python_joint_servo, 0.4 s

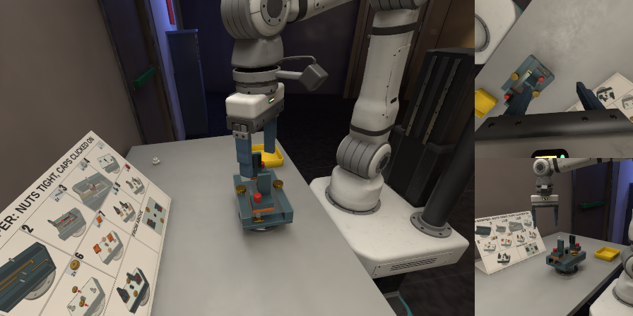R joints -26 -3 105 0 78 66, 406 169 268, -1 0 -100, 65 76 0, 80. Torso joints 380. Base. Camera 481 508 474, -9 -86 -51, -99 14 -6
arm.servo_j([-0.450, -0.054, 1.834, 0.008, 1.367, 1.150])
arm.gripper.move(0.080)
torso.move(0.380)
base.move(0.000, 0.000, 0.000)

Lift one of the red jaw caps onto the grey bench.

arm.servo_j([-0.335, -0.085, 2.027, 0.000, 1.209, 1.866])
arm.gripper.move(0.032)
